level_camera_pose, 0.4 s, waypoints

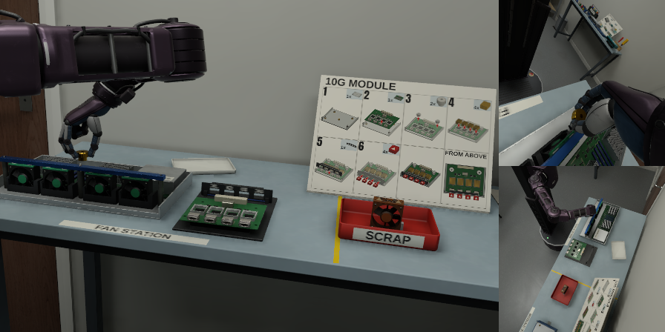R -325 325 1023, 0 100 0, -96 0 -26, 19, tips 13 24 104, 20 53 105, 5 57 105, -8 34 48, -18 35 43. Base. Camera 447, 2 31 95, 100 -5 0
R419581506500600500404500474019t500500500i500500500m500500500r500500500l500500500 B500500500

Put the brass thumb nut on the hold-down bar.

R414582516500600500417500444004t501517495i499493498m500491497r499501499l500499500
